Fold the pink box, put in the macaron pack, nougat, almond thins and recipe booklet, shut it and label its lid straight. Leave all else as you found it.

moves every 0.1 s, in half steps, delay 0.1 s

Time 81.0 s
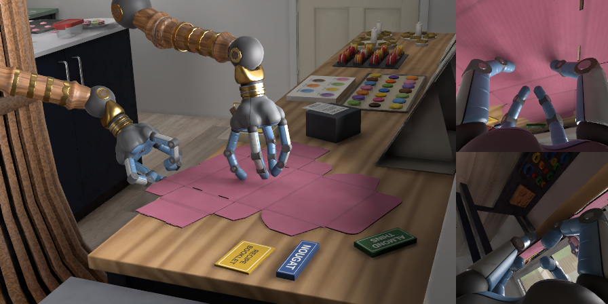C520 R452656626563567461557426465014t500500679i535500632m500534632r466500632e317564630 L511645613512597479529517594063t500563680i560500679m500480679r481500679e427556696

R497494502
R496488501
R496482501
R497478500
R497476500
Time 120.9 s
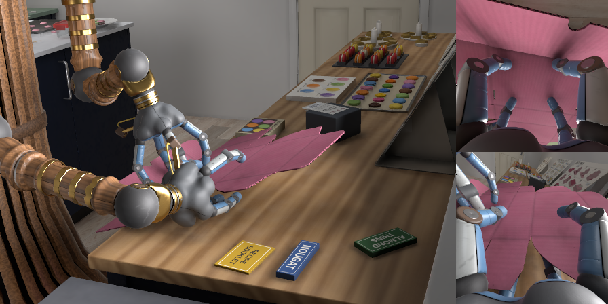C520 R485640577553524581567546442094t500420679i580500679m499534690r468503690e361603575 L459646618535592484467528590116t500567679i568500679m500432679r432500679e388612717

Lr500500499
hold
Lt500503500i505498500m500497500r497500500
L501502502501498502500
R500498503 L503504500505498507500i506498501
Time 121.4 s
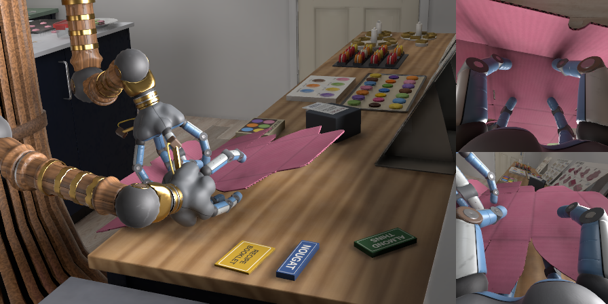C520 R485641578553524581567546442094t500420679i580500679m499534690r468503690e361604576 L459647618535592484467528590117t500568679i568500679m500432679r432500678e388612717

L504504499508500514500
L507502500508500519500i506499501
L512488504506498513500t500501500
L515472507505500507500
L517458510500502503500i499501500
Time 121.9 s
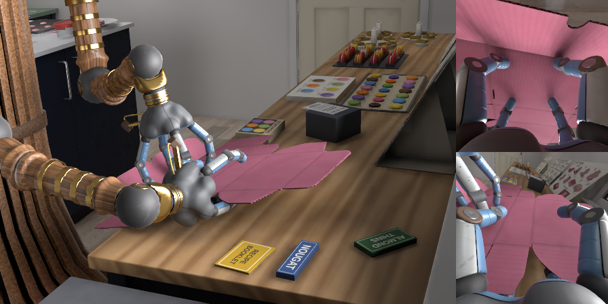C520 R485641578553524581567546442094t500420679i580500679m499534690r468503690e361604576 L460646618524597490464519591121t500570679i573499679m500430679r430500679e395611711

L519454513494502502500i497501499
L520462518487508502500
L521472522482514503500
L520478525480514502500i499501500
L521482527477514502500
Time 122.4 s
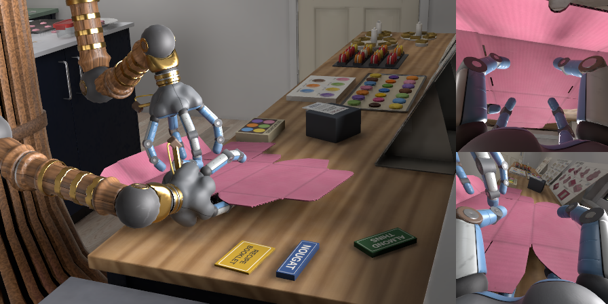C520 R485641578553524581567546442094t500420679i580500679m499534690r468503690e361604576 L466636621520596480469525592121t500570679i571499679m500430679r430500679e396611712

L522486531477514502500
L524488534480514502500
L524490537480516502500
L523492540478516503500
L526492540480512502500
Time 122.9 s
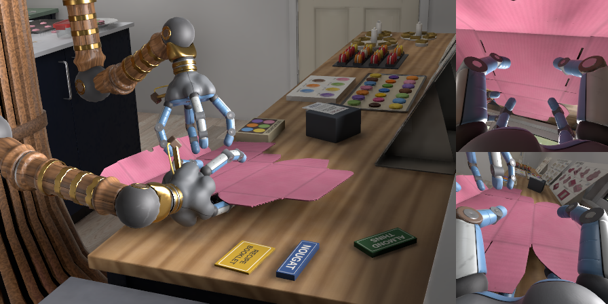C520 R485641578553524581567546442094t500420679i580500679m499534690r468503690e361604576 L472632628513590458482543588121t500570679i571500679m500430679r430500679e390612719

L526494538481512501500
L520496532484510502500
L516498526488506501500
L508498514
hold
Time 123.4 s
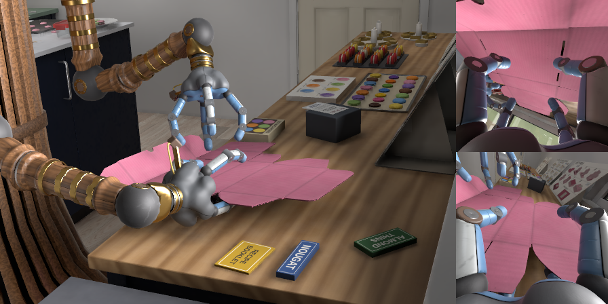C520 R485641578553524581567546442094t500420679i580500679m499534690r468503690e361604576 L478630637507582443490557581121t500570679i571500679m500430679r430500679e388612722

L498498501500500500500
hold
Lt500500501
Lt500485504i494499503m500505503r505499503
Lt500458505i483497509m499517508r517498508
Lt500432497i469496510m499531510r530497510
Lt500420479i468496507m499532507r532497507
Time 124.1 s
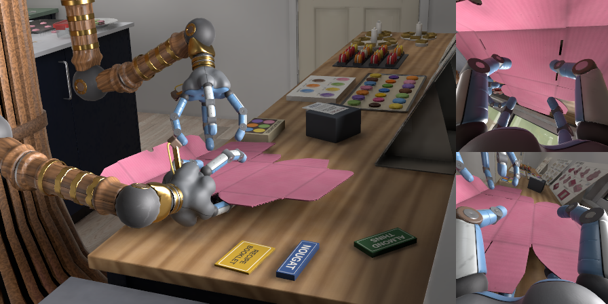C520 R485641578553524581567546442094t500420679i580500679m499534690r468503690e361604576 L478630637506582443490558581102t500555683i567499682m500433682r434499682e388612722

Lt500442477i477497503r523498503
Lt500468481m500512500
Lt500493495i492499499m500506500r507500500
Lt500502502i492501495m500507496r508501496
Lt500511508i490503482m500510483r510502482
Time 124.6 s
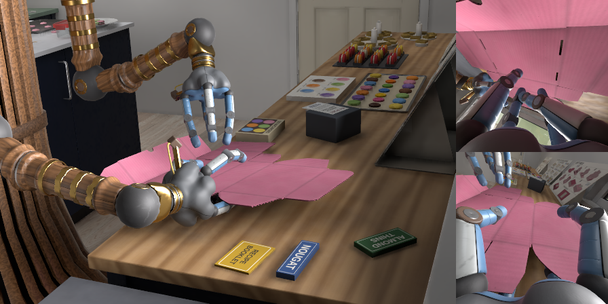C520 R485641578553524581567546442094t500420679i580500679m499534690r468503690e361604576 L478630637506582443490557581000t500474662i536495690m499464690r464496690e388612722

Lt500516511i495504460m501507460r506503460
Lt500520512i507504451m501495450r493503450
Lt500519512i512503462m501496457r488502462
Lt500518513m501505471
Lt500508504i505500494m500497491r495500494
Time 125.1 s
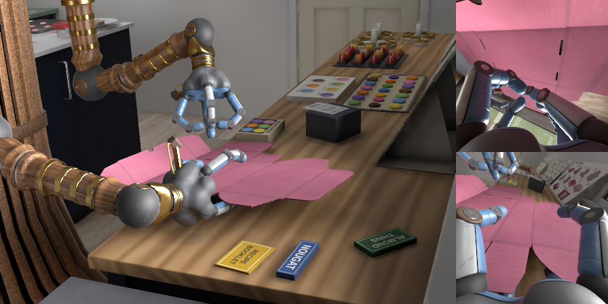C520 R485641578553524581567546442094t500420679i580500679m499534690r468503690e361604576 L478630637506582443490558581004t500492674i529500639m500468642r471500639e388612722

Li502500498m500498496
L497500502
L496506505r499500499
L495512511
L493520515
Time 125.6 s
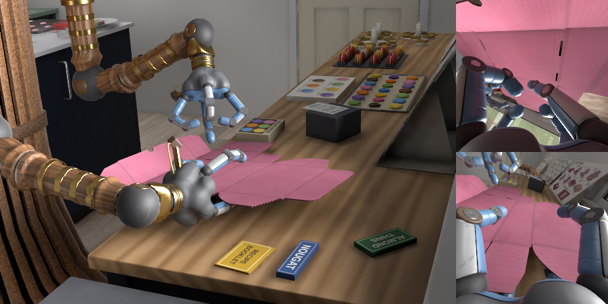C520 R485641578553524581567546442094t500420679i580500679m499534690r468503690e361604576 L478631638506582443490557581015t500500678i534500632m500465632r466500632e387612722

L492526516
L493530515500502500500
L494532512
L495534511
L496532508
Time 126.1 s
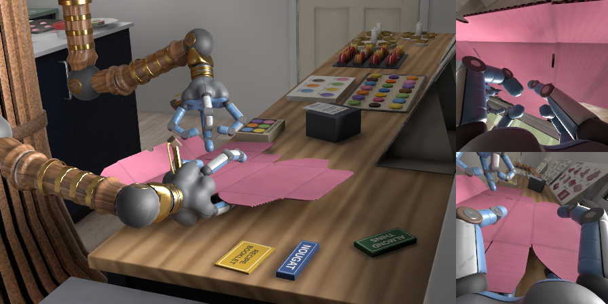C520 R485641578553524581567546442094t500420679i580500679m499534690r468503690e361604576 L476638641506582443491557581015t500500678i534500632m500465632r466500632e383612725

L498530504
L498530504
L497524502
L497518500
Lt500501501
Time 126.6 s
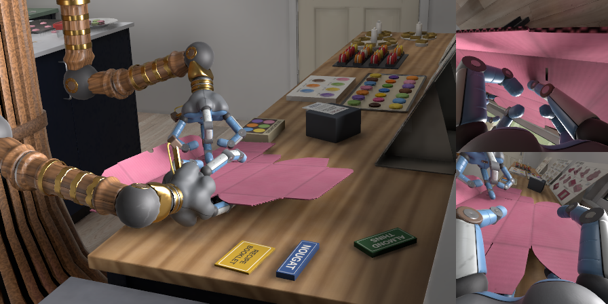C520 R485641578553524581567546442094t500420679i580500679m499534690r468503690e361604576 L476647642506582443491558581014t500499678i534500632m500465632r466500632e380612726

hold
L498502501t500503502
Lt500504503
Lt500505503
L497504500t500506503
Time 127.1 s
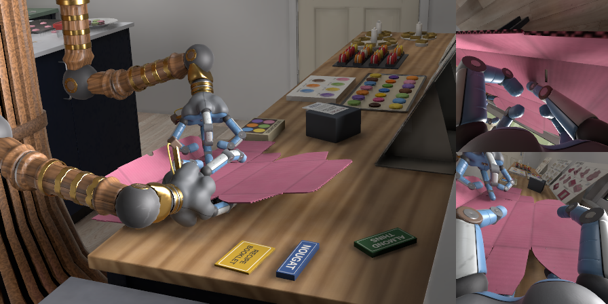C520 R485641578553524581567546442095t500420679i580500679m499535690r468503690e361604576 L476648642506582443491558581011t500496677i534500632m500465632r466500632e380612726

L497508500t500507503
L497510500
L497510500t500508504
L497510500t500509505
L497512500
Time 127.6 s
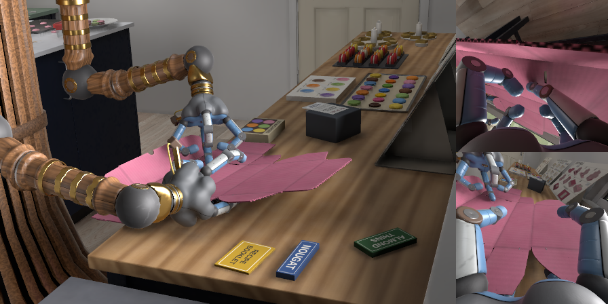C520 R485641578553524581567546442095t500420679i580500679m498535690r468504690e361604576 L476649642506582443491558581011t500495676i534500632m500465632r466500632e379612727

L496512498t500511506
L496512498t500512507
L496514498t500514508
L495514496t500515508
L495514496t500515508
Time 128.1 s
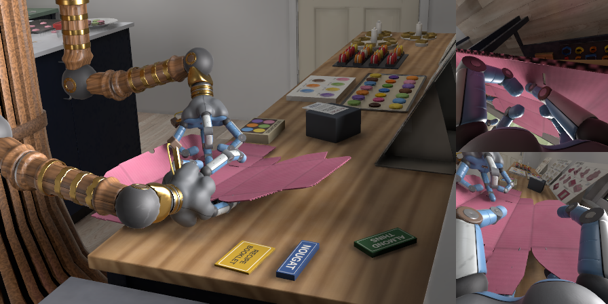C520 R485641578553524581567546442095t500420679i580500679m498535690r466505690e361603576 L476650642507581442491558581008t500492675i534500632m500465632r466500632e379612727

L495516496
Lt500519510
hold
Lt500525512
Lt500526512
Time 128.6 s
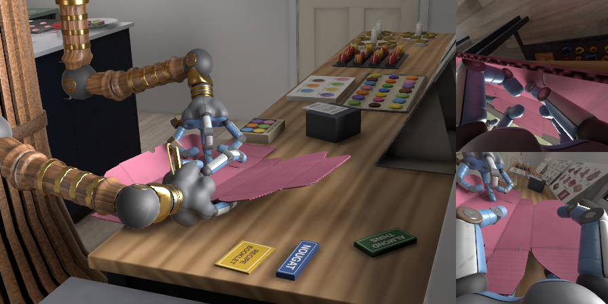C520 R485641578553524581567546442095t500420679i580500679m498535690r466505690e361603575 L476651642507581442491558581007t500492674i534500632m500465632r466500632e379612727

L495514496t500527512
L496516498t500526512
L497520500t500524512
L497522500t500527513
L497524500t500528514
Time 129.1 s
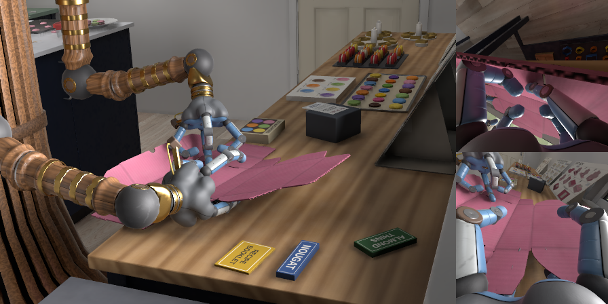C520 R485641578553524581567546442095t500420679i580500679m498535690r465506690e361603575 L476651642506581442491558581008t500493674i534500632m500465632r466500632e379612727

Lt500531514
hold
Lt500533515
hold
Lt500534516
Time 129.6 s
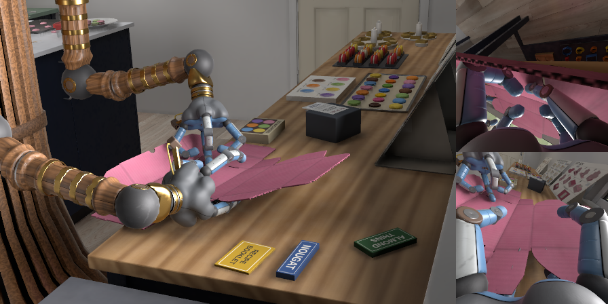C520 R485641578553524581567546442095t500420679i580500679m498535690r465506690e361603575 L476651642506581442491559581007t500492673i534500632m500465632r466500632e379612727

R498494501498500497500 Lt500537516
R497490502494500492500 Lt500539516
R495486503492498486500 Lt500540516
R493484505490498482500 Lt500541516
R491484504489498481500
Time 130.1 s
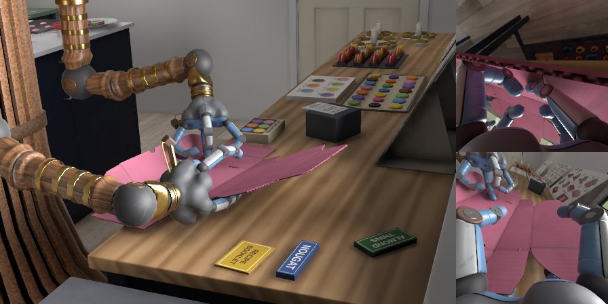C520 R484639578555523581572538441095t500420679i580500679m497535690r464505691e360604577 L476651642507581442491559580009t500494674i534500632m500465632r466500632e379612727

R489480505489498481500
R489480508491498480500 Lt500542517
R487482509489496478500
R485484510488496479500 Lt500541517
R484484512488498479500 Lt500540517
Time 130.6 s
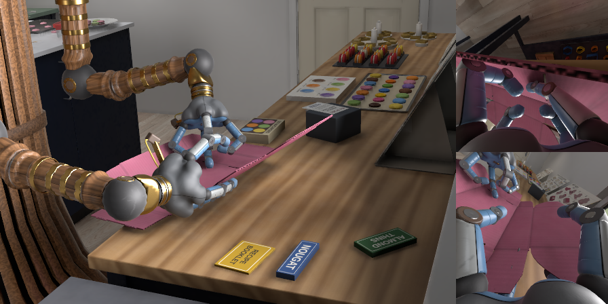C520 R481635580557520580578516440095t500420679i580500679m497535690r463505691e357606582 L476651641506581442491559581011t500496674i534500632m500465632r466500632e379612727

R484484512489498478500 Lt500539517
R484488512489496478500 Lt500537517
R484490512488496479500 Lt500536516
R482490513489498481500 Lt500532515
R480488514489498481500
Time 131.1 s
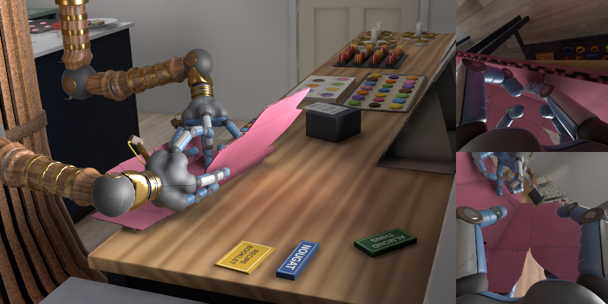C520 R477632583559516579581492441095t500420679i580500679m497535690r462505691e353609589 L476651641506581442491559581009t500494674i534500632m500465632r466500632e379612727

R478488518488496479500 L498524501t500532515
R478488518488496479500 Lt500534515
R475490517488498479500 Lt500534515
R474494518488498479500 Lt500535515
R475494520489498481500
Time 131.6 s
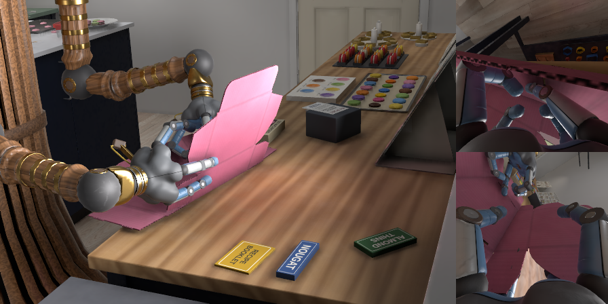C520 R471629586561514578577469445095t500420679i580500679m499535690r461506691e349611597 L476651642506581442491559581008t500493674i534500632m500465632r466500632e379612727

R478498521489498481500 Lt500536515
R501500502500500500500 L501500502500500500500t500537516
Lt500536516
L500510503t500532513
Rm502499500r503499499 Lt500528511
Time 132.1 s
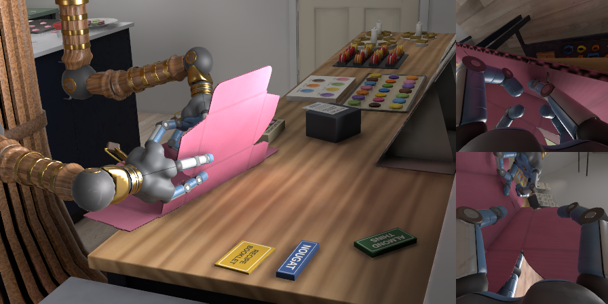C520 R469629587562513578576462446095t500420679i580500679m498535690r465504691e348611601 L476649641506580441492559580016t500501679i534500632m500465632r466500632e379612727

Lt500527510
R500498503r502498500 Lt500526510
L500518503t500525510
R498498501 L500520503t500528511
Rm501500500 L501522502t500527512
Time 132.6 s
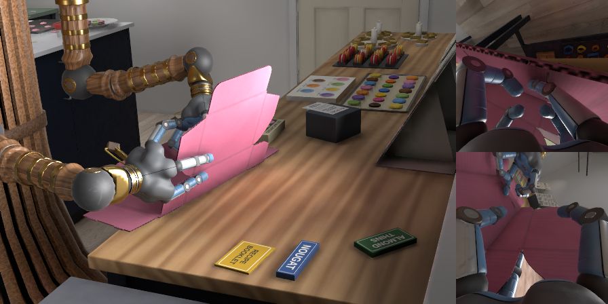C520 R469628587562513578576462446095t500420679i580500679m499535690r464504691e348611601 L476649641506580441492559580016t500501678i534500632m500465632r466500632e379612727

L501524502t500527511
L500522500t500526512
Rr504499499 Lt500523511
Lt500523511
R500498503r504499499 Lt500521510
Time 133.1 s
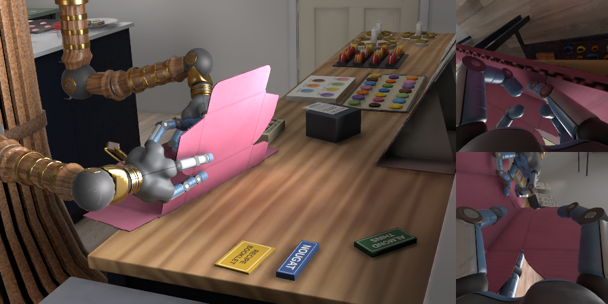C520 R469628587561513578576462446095t500420679i580500679m499535690r465504691e348611601 L476650642506581441492559580012t500497676i534500632m500465632r466500632e379612727

Lt500521510
R498500501499500498500 Lt500521510
R497500500497500495500m500499500 Lt500520510
R494500499493500490500
R493502497491500487500 L500516497
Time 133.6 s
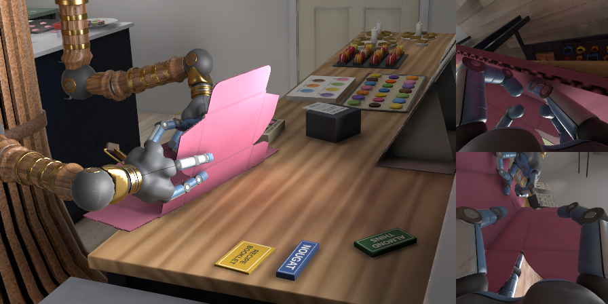C520 R469628587562513577575459447096t500420679i580500679m498536690r465504691e347611601 L476651642506581441491559580010t500495676i534500632m500465632r466500632e379612727

R493500497490500485500 Lt500522511
R490498497488500486500r501500500 Lt500524511
R489498498487500485500
R488498501487500482500
R486496505488498484500
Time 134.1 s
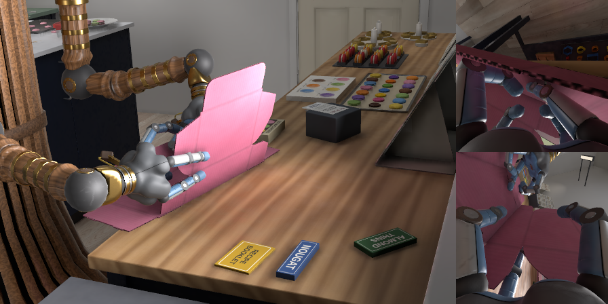C520 R466629586564512576567443453097t500420679i580500679m497537691r466504690e346612604 L476651642506581441492559580010t500495675i534500632m500465632r466500632e379612727

R484490509488498484500 Lt500526512
R504500499503502505500 L500500500500500500500
Lt500525512
hold
hold
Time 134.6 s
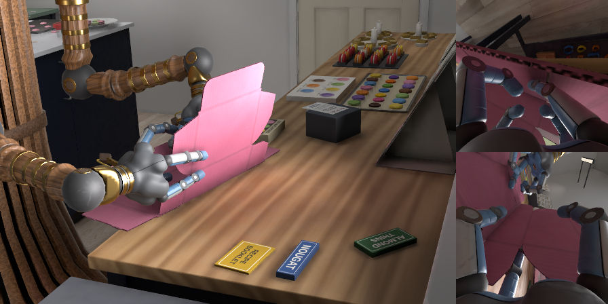C520 R466628586565512575566441453096t500420679i580500679m497536691r467504690e346612605 L476649641506580441492560580016t500500678i534500632m500465632r466500632e379612727

Lt500517508
R500500503 L500512503t500516508
L500514503t500515507
L501516502
L500516500
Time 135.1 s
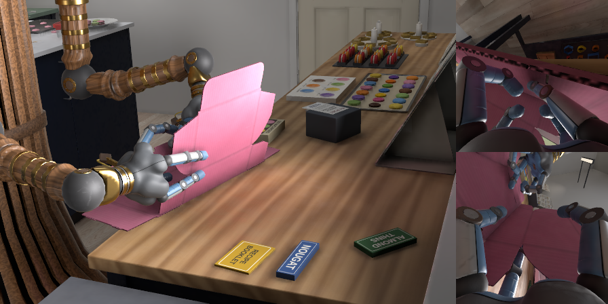C520 R466628586565512575566441453096t500420679i580500679m498536691r467504690e346612605 L476650642506580441492560580013t500498677i534500632m500465632r466500632e379612727

hold
Lt500516509
hold
L500512497
Lt500519509
R498498501499498498500 L500512497t500520509
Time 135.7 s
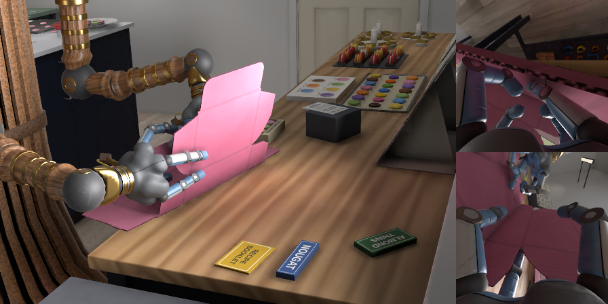C520 R466628586565512575566441453096t500420679i580500679m497536691r467504690e346612605 L476650642506580441492560580011t500496676i534500632m500465632r466500632e379612727

R497496502497498495500 Lt500521510
R496496505494498492500 Lt500522510
R493492507492498489500
R490490507490498485500
R490488507488498484500
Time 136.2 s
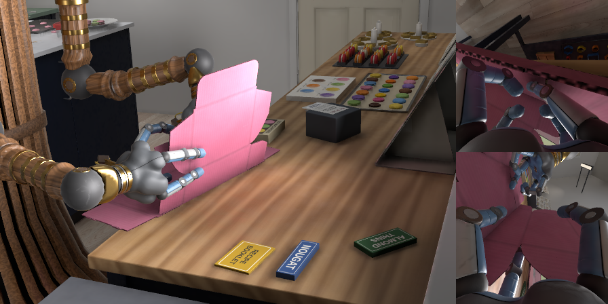C520 R465627587564511576562434458095t500420679i580500679m496535690r467504690e346612606 L476650642506580441492560580012t500497676i534500632m500465632r466500632e379612727

R489488508488498484500 Lt500520510
R485488510488498484500 Lt500519510
R482488513488496484500 Lt500520510
R482490513488496484500 Lt500522510
R482490513488498484500
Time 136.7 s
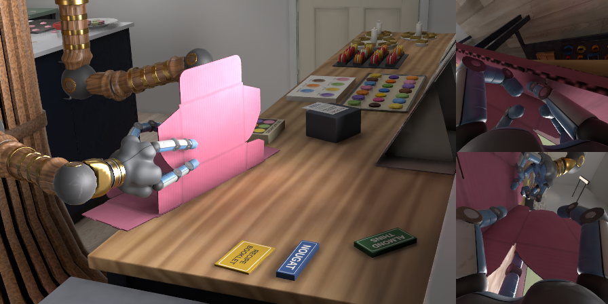C520 R461624590564510576551421467095t500420679i580500679m496535690r467504690e344612611 L476650642506580441492560580011t500496677i534500632m500465632r466500632e379612727

R482492515488498484500
R482494515488498484500 Lt500524510
R480498517488498484500
R480498517488496484500 Lt500525511
R478498518488496484500 Lt500521510
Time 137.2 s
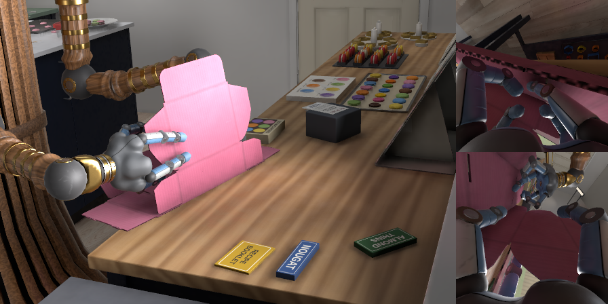C520 R456623594565509575538410477095t500420679i580500679m496535690r467504690e342612618 L476650642506580440492560580012t500497676i534500632m500465632r466500632e379612727

R478500518488498484500
R479500515490498485500
R480500514494498487500 Lt500519510
R485500510495498489500
R491500509495498493500
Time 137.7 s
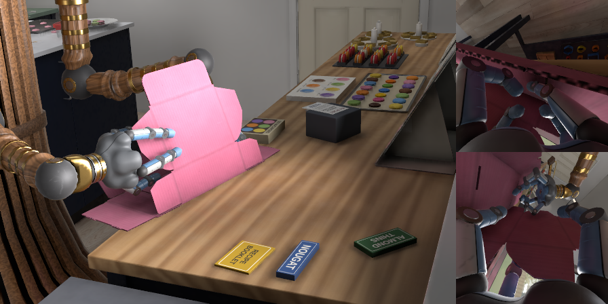C520 R451623598565507576526404486095t500420679i580500679m496535690r467504690e340611625 L476650642506580441492560580012t500497676i534500632m500465632r466500632e379612727

Lt500522510
Lt500523510
Lt500524511
hold
Lt500523510
Lt500523510
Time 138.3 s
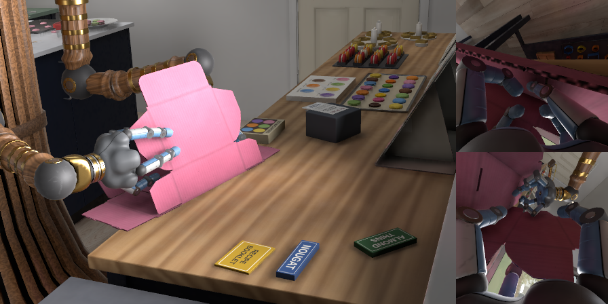C520 R450623598565507576524404488095t500420679i580500679m497535690r467504690e340611626 L476650642506580441492560580012t500497677i534500632m500465632r466500632e379612727

hold
Lt500519510
hold
hold
Lt500523510
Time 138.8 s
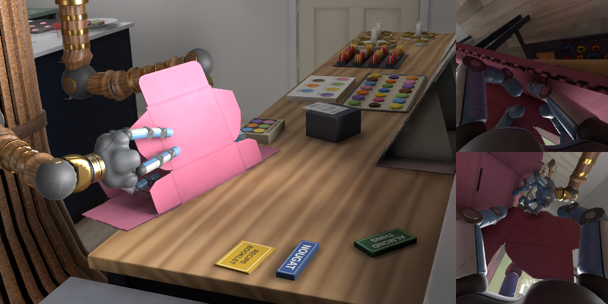C520 R450623598564507576524404488095t500420679i580500679m497535690r467504690e340611626 L476650642506580441492560580011t500496677i534500632m500465632r466500632e379612727

Lt500523510
R497500500 Lt500524510
Lt500524511
R500500500 Lt500522510
Lt500520510
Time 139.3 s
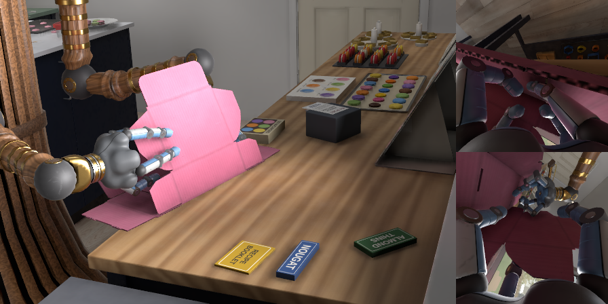C520 R450623598564507576524404488095t500420679i580500679m497535690r467504690e340611626 L476650642506580441492560580012t500497676i534500632m500465632r466500632e379612727

Lt500521510
Lt500520510
R503496498502500503500 Lt500521510
R510494493506502508500 Lt500522510
R515494490508502514500 Lt500523510
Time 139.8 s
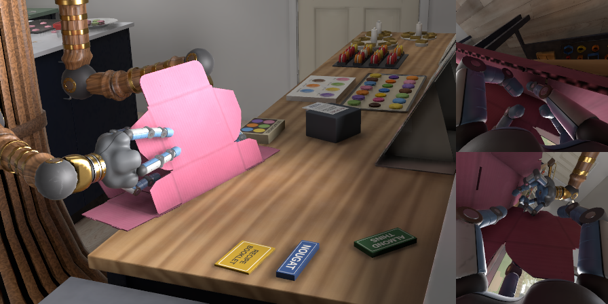C520 R451622598565507576526404487095t500420679i580500679m498535690r467504690e340611625 L476650642506580441492560580012t500496677i534500632m500465632r466500632e379612727

R518494487511502519500 Lt500524511
R521496485513502522500 Lt500522510
R521498485514504524500
R523498484514504524500 Lt500523510
R523496484515504521500 Lt500521510
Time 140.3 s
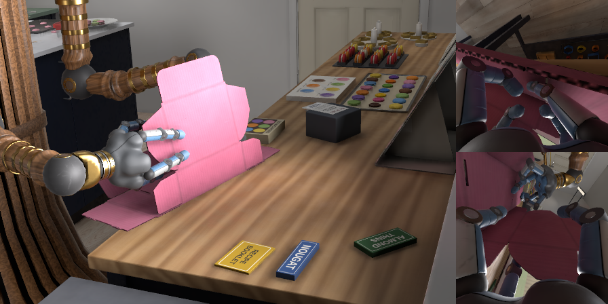C520 R457622593565511576544414475095t500420679i580500679m499535690r467504690e342612619 L476650642506580441492560580012t500497676i534500632m500465632r466500632e379612727

R522500482515504521500 Lt500522511
R522506482518504522500
R522510482518504522500 Lt500520510
R521514485518504522500 Lt500522510
R521512485518504522500
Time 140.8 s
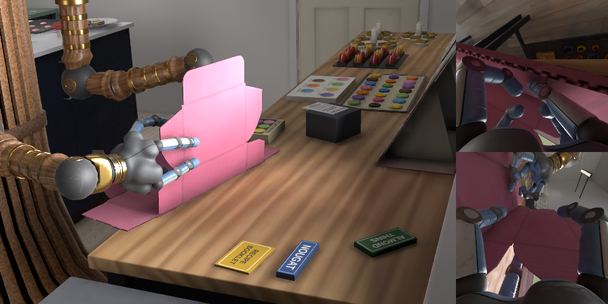C520 R463623588564512576560431460095t500420679i580500679m499535690r467504690e344612610 L476650642506580441492560580011t500496677i534500632m500465632r466500632e379612727

R518510485518504522500
R517512486517504520500 Lt500523510
R518512487517504520500 Lt500524510
R518512487518504522500 Lt500525511
R516514488518504522500
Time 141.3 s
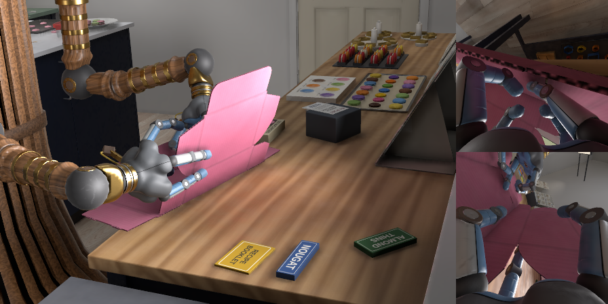C520 R469627584564512576571453447095t500420679i580500679m499535690r467504690e347611602 L476650642506580440492560580012t500497676i534500632m500465632r466500632e379612727

R515516490518504522500 Lt500523511
R516514488517504520500 Lt500525511
R515514490517504520500
R513512491515504518500 Lt500526511
R513508494512504514500
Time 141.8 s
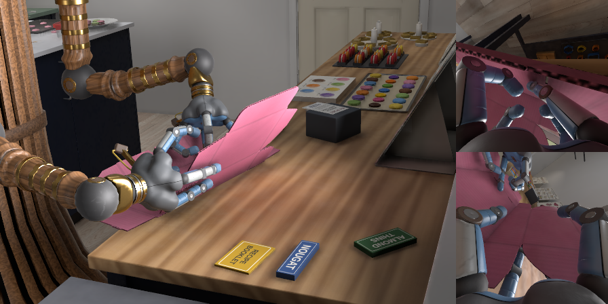C520 R473631581564512576576478439095t500420679i580500679m499535690r467504690e350610596 L476650642506580440492560580012t500497677i534500632m500465632r466500632e379612727

R509504496508504511500 Lt500527511
R503500498505502507500
R500500500
hold
Lt500525511
R500498500 L498514501
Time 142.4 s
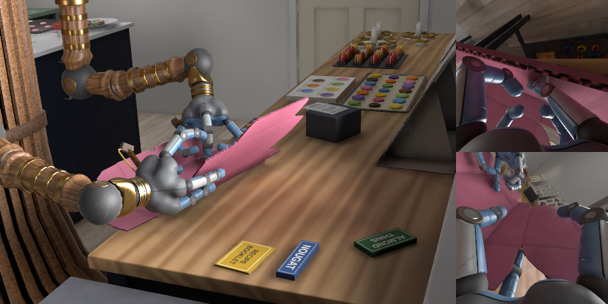C520 R475632580565512575576487437094t500420679i580500679m499534690r467504690e351610594 L476650642506580440492560580013t500498677i534500632m500465632r466500632e379612727

R495498486 L497500500t500524511
R489498471 L499484498t500523511
R483494458e500494468 L499480498506494505500t500521509
R478492452 L499486498510486510500t500517506
R472492446 L502494496514480512500t500512504
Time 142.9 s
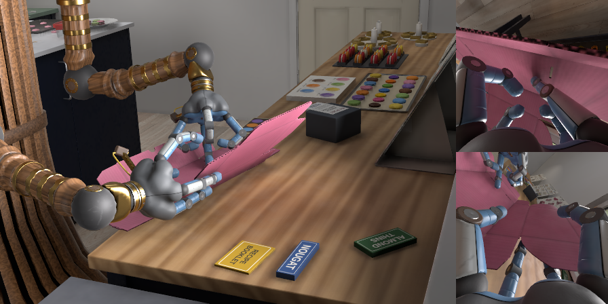C520 R472632572565512575576487436094t500420679i580500679m499534690r467504690e351609590 L476646641506582443488558581026t500511684i534500632m500465632r466500632e380612726

R467494450 L508496487516476516500t500507502
R464496452 L513498481517474517500t500508503
R463496458 L516500477517474517500t500504502
R460498464 L516500474514474517500t500501501
R460498472 L518500473514474517500
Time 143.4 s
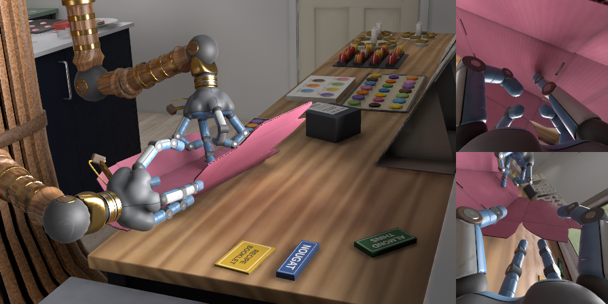C520 R463631559565512575576487436094t500420679i580500679m499534690r467504690e350608584 L479645637505590457461542582032t500516686i534500632m500465632r466500632e390612720

R459496480 L516500477517474517500t500496499
R456496487 L513498481516474516500t500496498
R451498493 L508498487513476515500t500488495
R449498497 L504500492512478514500t500487494
R458498503 L502512496509488509500
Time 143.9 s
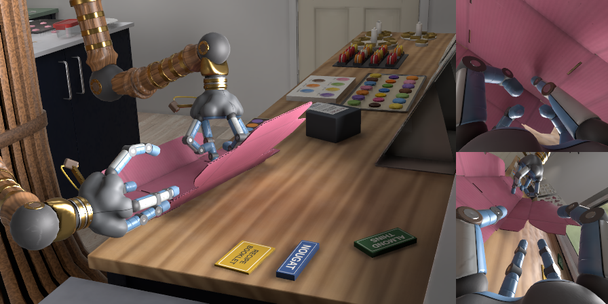C520 R450630553565512575576487436094t500420679i580500679m499534690r467504690e347609586 L483645631499596470436522574023t500508682i534500632m500465632r466500632e403610712

R469498505 L500526500502496503500
R483500504 L500520503
L500508503
hold
Lt500504502
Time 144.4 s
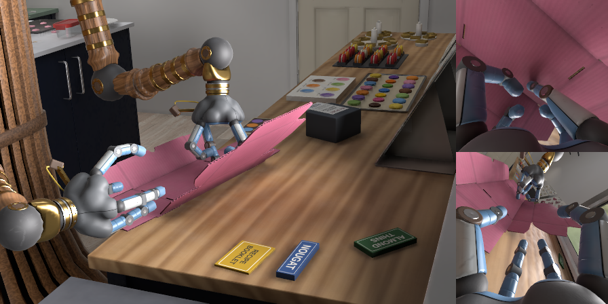C520 R445630554565512575576487436094t500420679i580500679m499534690r467504690e345609590 L483649631498596473433519571012t500497677i534500632m500465632r466500632e405610710

hold
Lt500505503
Lt500505503
R500498503 Lt500506503
Lt500506503
Lt500507503
R500498503 Lt500507504
hold
R500496503
R500494503 L500508503t500507504
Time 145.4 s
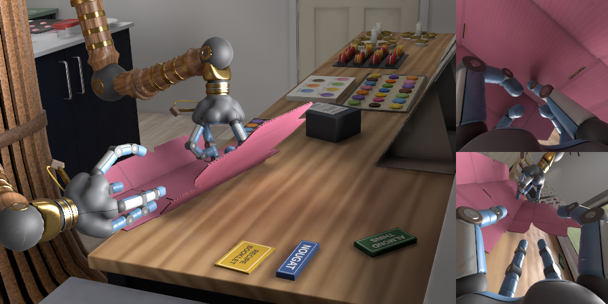C520 R445630554565512575576487436094t500420679i580500679m499534690r467504690e346609589 L483648631498596473433519571013t500498678i534500632m500465632r466500632e405610710

R500488503e499488496 Lt500508504e498490501
R500482503e498480494 Le497482502
R498478501e499476496 Lt500509504e495478503
R500474503e502474496 Le495476503
R500468503e502468496 L500510503t500509505e493472505
